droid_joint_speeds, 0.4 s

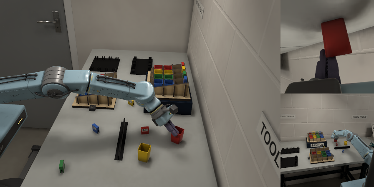R joints 3 72 22 39 -84 49 -122, 900 -30 56, 66 -39 -64, 51 86 0, 2. Torso joints 489. Base. Camera 782 -785 731, -2 83 -55, 100 4 2

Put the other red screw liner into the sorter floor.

[-0.04, -0.22, -0.05, 0.15, 0.04, 0.15, 0.00, 1.00, 0.000, 0.000, 0.000, 0.000]
